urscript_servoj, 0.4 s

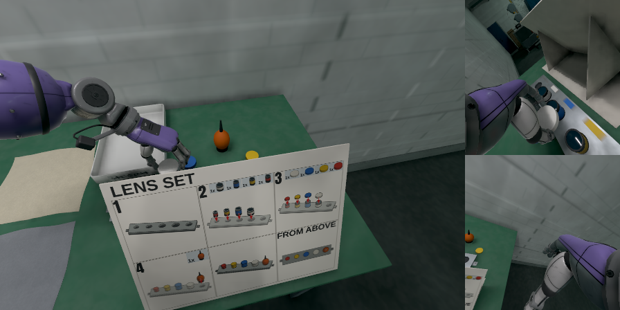R joints 21 128 31 113 114 -69 41, 412 -258 494, 0 0 -100, 100 0 0, 96, tips 15 -12 123, 21 106 124, 4 106 125, -13 107 122. L joints 116 70 -120 104 121 -42 -61, 426 244 107, 0 0 -100, -26 97 0, 47, tips 15 -13 125, 23 -76 125, 6 -75 126, -10 -44 55. Torso joints 474. Base. Head 12 50. Camera 140 16 539, 63 13 -77, 21 -98 0
servoj([0.3710, 2.2321, 0.5462, 1.9808, 1.9919, -1.2054, 0.7070]) # right
rq_move(0) # right
set_thumb([0.015, -0.012, 0.123]) # right
set_index([0.021, 0.106, 0.124]) # right
set_middle([0.004, 0.106, 0.125]) # right
set_ring([-0.013, 0.107, 0.122]) # right
servoj([2.0288, 1.2136, -2.0893, 1.8234, 2.1078, -0.7247, -1.0679]) # left
rq_move(130) # left
set_thumb([0.015, -0.013, 0.125]) # left
set_index([0.023, -0.076, 0.125]) # left
set_middle([0.006, -0.075, 0.126]) # left
set_ring([-0.010, -0.044, 0.055]) # left
set_torso([0.474])
set_base([0.000, 0.000, 0.0000])
set_head([0.2091, 0.8737])

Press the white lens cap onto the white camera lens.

servoj([0.3735, 2.2315, 0.5467, 1.9819, 1.9927, -1.2068, 0.7075]) # right
servoj([1.9905, 0.9833, -2.0590, 1.7415, 2.1334, -0.6766, -1.0197]) # left
rq_move(171) # left
set_thumb([0.019, -0.056, 0.111]) # left
set_index([0.021, -0.055, 0.120]) # left
set_middle([0.005, -0.055, 0.119]) # left
set_ring([-0.010, -0.044, 0.056]) # left
